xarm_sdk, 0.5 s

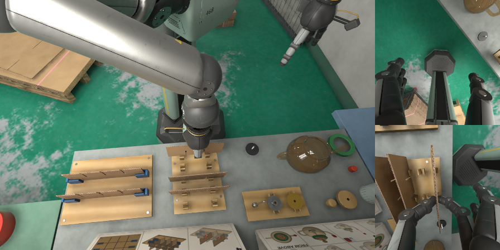R 368 -351 125, -7 6 -100, -77 64 9, 0, tips 0 -9 144, 23 77 145, 0 5 147, -23 77 145. L 405 67 270, 0 0 -100, 0 -100 0, 126, tips 0 76 145, 23 -74 147, 0 -74 147, -23 -74 147. Base. Camera 520 -529 673, -35 34 -87, 70 71 -1
right.set_servo_cartesian([367.8, -350.6, 125.5, 174.7, -0.1, -129.7])
right.set_gripper_position(0)
right.move_thumb(0.0, -9.4, 144.2)
right.move_index(23.0, 77.5, 144.7)
right.move_middle(0.0, 5.2, 146.7)
right.move_ring(-23.0, 77.5, 144.9)
left.set_servo_cartesian([405.1, 67.1, 269.8, -179.9, 0.1, 0.0])
left.set_gripper_position(850)
left.move_thumb(0.0, 75.7, 144.9)
left.move_index(23.0, -74.1, 146.5)
left.move_middle(0.0, -74.1, 146.5)
left.move_ring(-23.0, -74.1, 146.5)
base.move(0.0, 0.0, 0.0)

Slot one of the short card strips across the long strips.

right.set_servo_cartesian([368.0, -350.9, 140.6, 174.7, -0.1, -129.7])
right.set_gripper_position(3)
right.move_thumb(0.0, 4.6, 137.1)
right.move_index(23.0, 77.4, 144.6)
right.move_middle(0.0, -18.9, 132.9)
right.move_ring(-23.0, 77.9, 144.8)
left.set_servo_cartesian([405.0, 67.0, 269.8, -180.0, 0.1, 0.0])
base.move(0.0, 0.1, 0.0)
